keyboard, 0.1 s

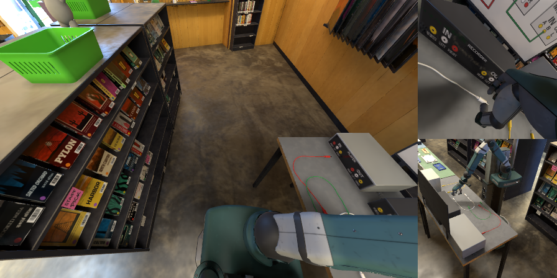R 702 693 -67, -1 100 -5, 99 0 -14, 15, tips 18 26 107, 17 68 108, 6 44 74. Base. Head 6 52. Camera 750, 0 79 62, 100 0 0

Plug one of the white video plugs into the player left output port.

> x1 B 18 0 -2.2
